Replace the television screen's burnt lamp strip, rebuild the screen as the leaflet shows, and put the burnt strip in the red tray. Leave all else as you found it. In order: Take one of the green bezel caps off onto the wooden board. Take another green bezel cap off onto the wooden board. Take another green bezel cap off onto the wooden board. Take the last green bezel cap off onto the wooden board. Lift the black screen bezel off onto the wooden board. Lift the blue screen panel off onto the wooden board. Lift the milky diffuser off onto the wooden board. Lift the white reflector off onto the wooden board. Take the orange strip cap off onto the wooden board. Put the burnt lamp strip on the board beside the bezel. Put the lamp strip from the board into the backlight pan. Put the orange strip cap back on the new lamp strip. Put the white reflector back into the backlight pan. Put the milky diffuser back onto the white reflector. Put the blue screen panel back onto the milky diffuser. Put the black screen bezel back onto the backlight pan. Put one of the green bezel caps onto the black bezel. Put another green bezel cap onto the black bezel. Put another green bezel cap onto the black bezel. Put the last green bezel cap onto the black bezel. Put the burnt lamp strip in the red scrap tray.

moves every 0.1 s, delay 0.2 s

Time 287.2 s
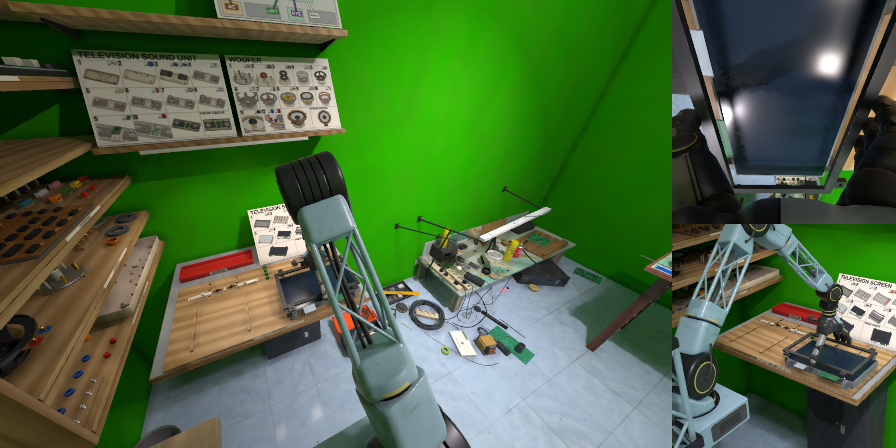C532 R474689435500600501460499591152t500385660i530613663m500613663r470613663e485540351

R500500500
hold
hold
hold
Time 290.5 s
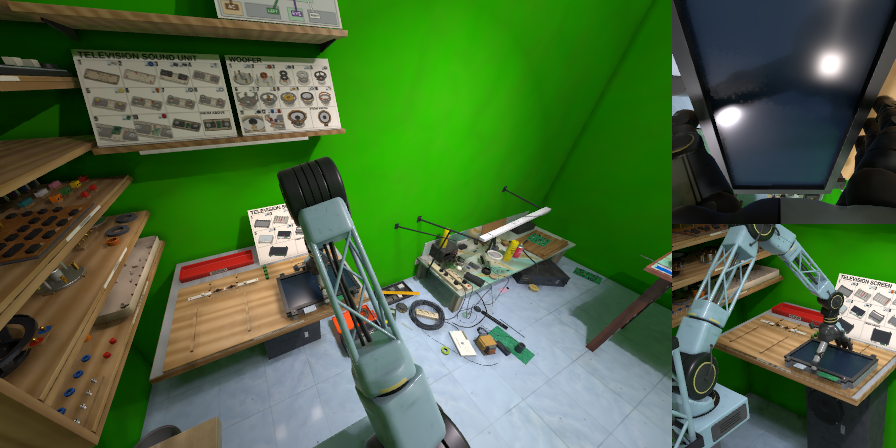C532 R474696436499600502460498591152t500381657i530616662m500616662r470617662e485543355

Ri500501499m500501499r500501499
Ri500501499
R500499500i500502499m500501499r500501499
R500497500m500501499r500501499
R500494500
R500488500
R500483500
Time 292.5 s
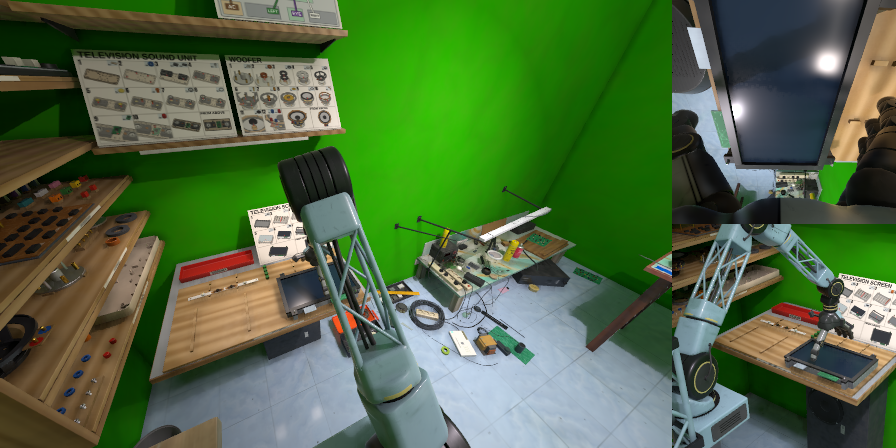C532 R474683436499600502460498591152t500384660i530620660m500614664r470621659e487537349

Rt500517511i500502499
hold
hold
hold
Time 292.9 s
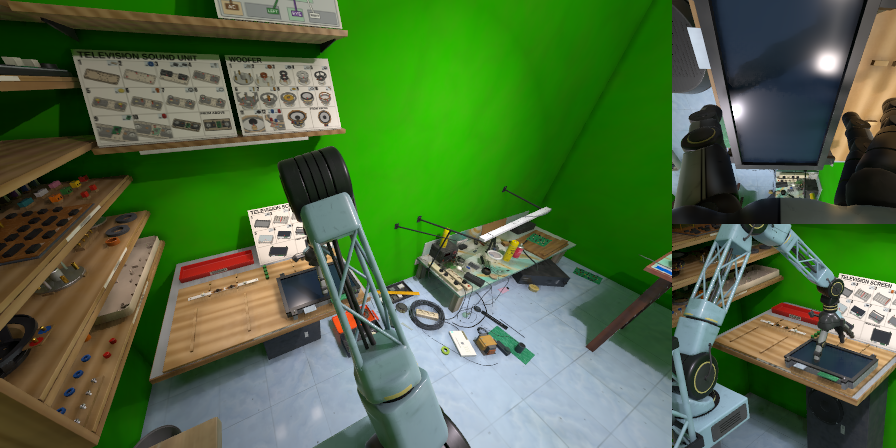C532 R474683436499600502460498591152t500405675i530624657m500592677r470625657e487537349

R498500501500502500500t500503500m500497500
R494500502500504500500t500506500m500493500
R488500503501508500500t500508500m500491500
R483500504501512500500t500510500m500490500
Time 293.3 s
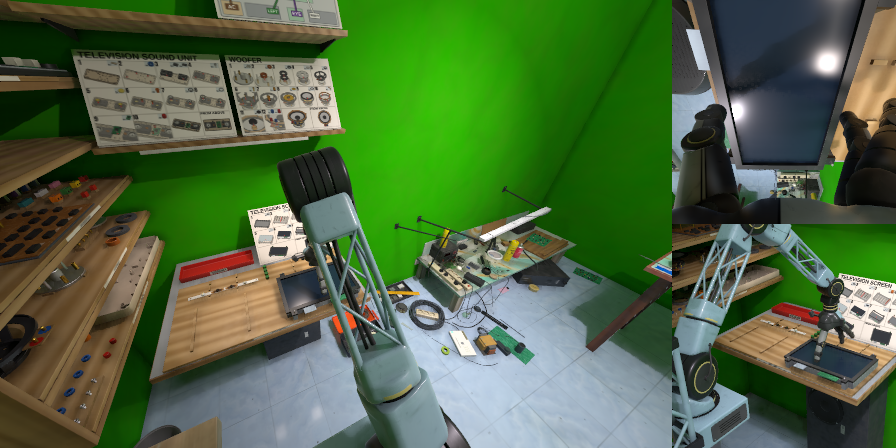C532 R474683436499600502461498592152t500409676i530624657m500589678r470625657e487537349

R479500505501515500500t500510500m500490500
R475501505501517500500t500509500m500490500
R474501506501518499500t500507500m500490500
R474500506501518499500t500506499m500489500
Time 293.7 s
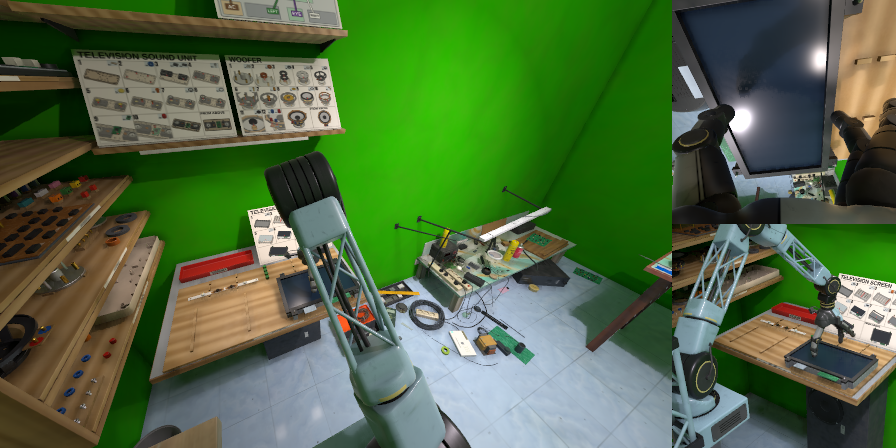C532 R465683438499600503483497598129t500422676i530624657m500574678r470625657e479540347

R474500506501518500500t500506499m500489500
R474501506501518500500t500507499m500489500
R474501506501518500500t500508500m500489500
R474502506501518500500t500509500m500489500
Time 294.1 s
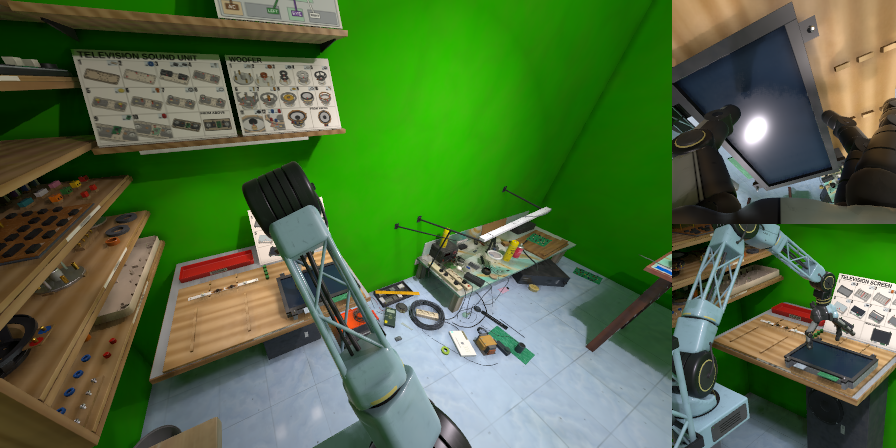C532 R455683440501600504507496600110t500428676i530624657m500562678r470625657e472544346

R474501506501517500500t500509500m500489499e476516495
R475501506501517499500t500509500m500489494
R474501506501518499500t500509500m500489489
R474501506501518500500t500509500m500489485
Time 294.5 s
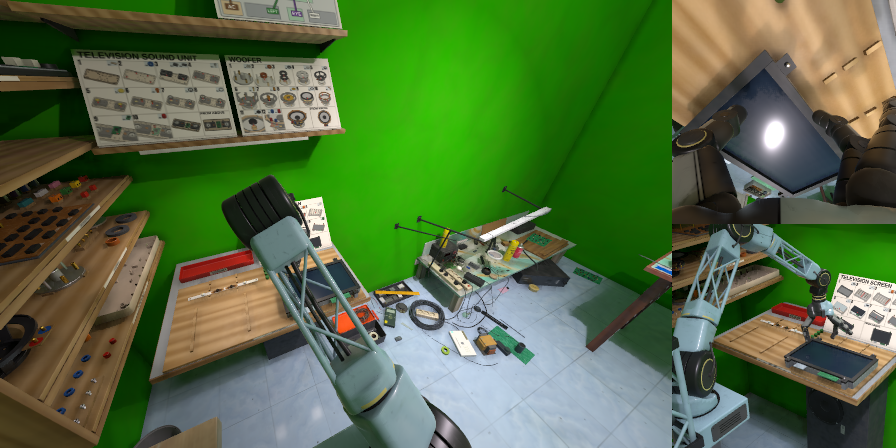C532 R444684443503600504533495594087t500438676i530624657m500548677r470625657e462550345

R474501506501518500500t500509500m500490488
R475501507501518500500t500510496m500490493
R474501506501518500500t500511491m500490498
R475501507501517500500t500511487m500490500
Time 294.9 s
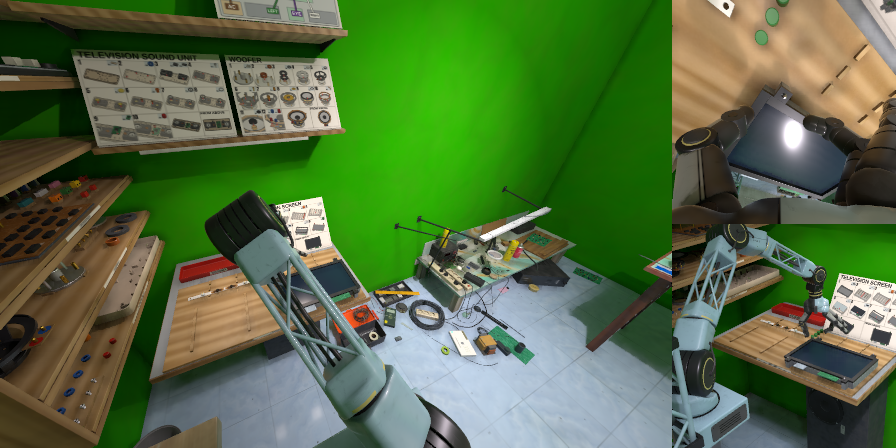C532 R433684445505600504557494582062t500448676i530624657m500533661r470625657e453558344

R475500506501517500500t500510486m500495500
R475501506501518500500t500510490m500495500
R477504507501517499500t500508495m500496500
R477507506501516500500t500507499m500496500
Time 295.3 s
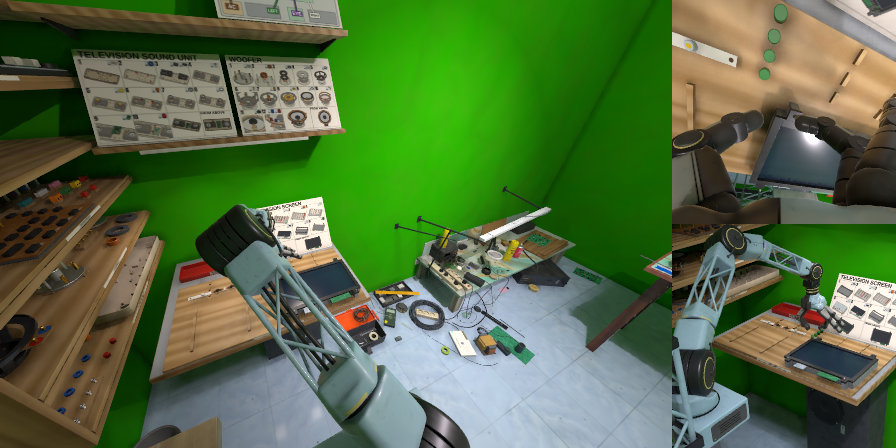C532 R422684448506600504577493564037t500463661i530624657m500524660r470625657e447566344

R480511505501513500500t500506500
R485512504501510500500t500506501
R490511503501507500500t500506500
R495508502t500505500
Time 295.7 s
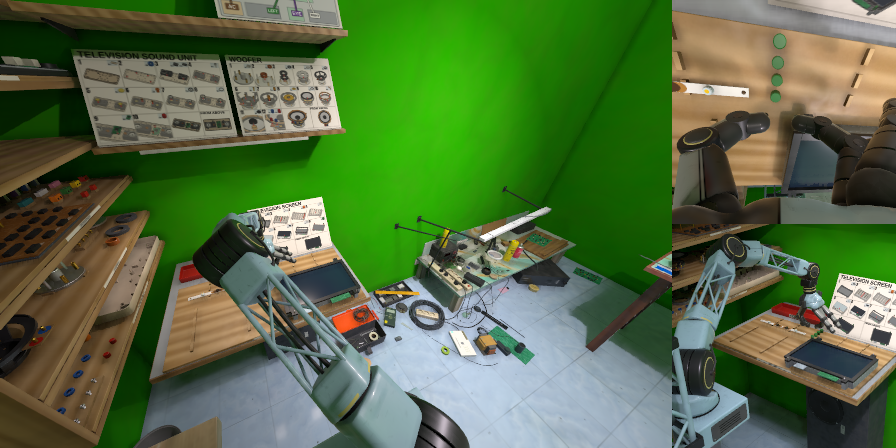C532 R412688450508600504589491544024t500472658i530624657m500519660r470625657e440577345

R498504500500501501500t500505500
Rt500502498i500498502m500494497r500498502
Rt500501500i500501500m500500499r500500501
Rt500501500m500501500
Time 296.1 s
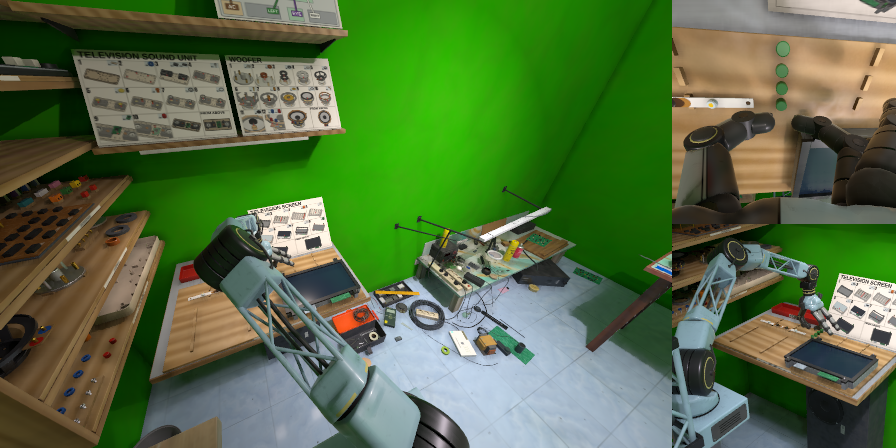C532 R411691451508600503591491541019t500477658i530624657m500519660r470625657e440579346

R501500500
R501504500r500501499
R501509500m500501501
R501514500
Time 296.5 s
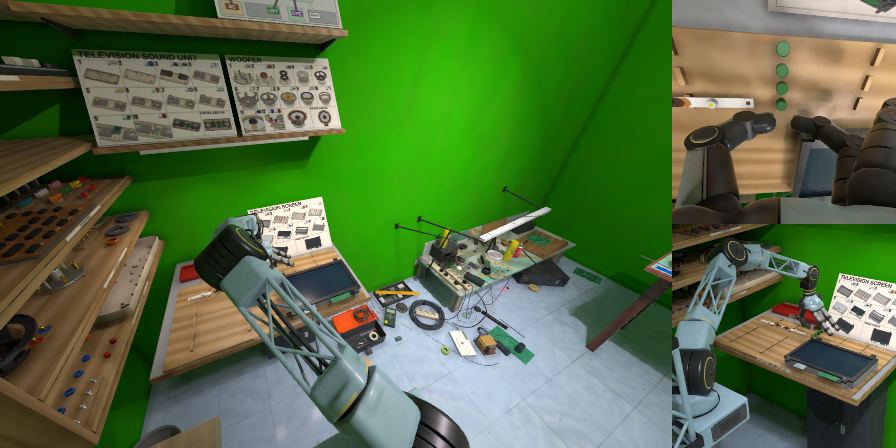C532 R411691451508600504591492541017t500478658i530624658m500519659r470623658e440579346

R500516500
R500515500
R500512500
R500508500
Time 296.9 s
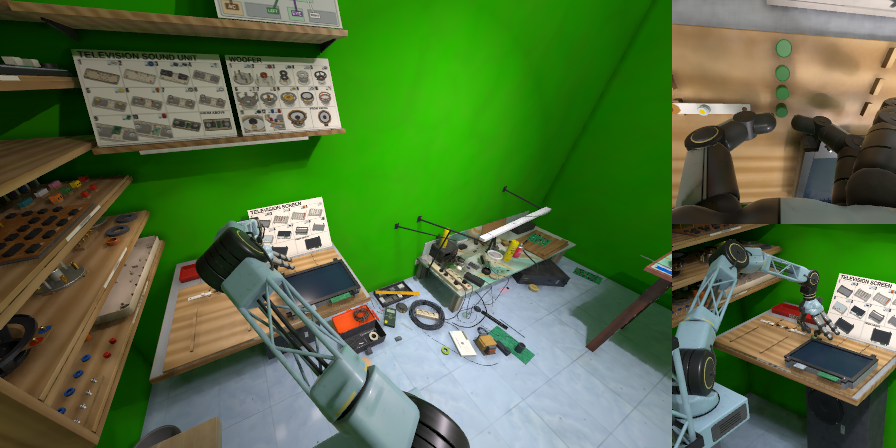C532 R411697451508600503591492541018t500478658i530624658m500519660r470623658e439583347

R500504500
hold
hold
R500500500t500504500i500501499m500496500r500501499
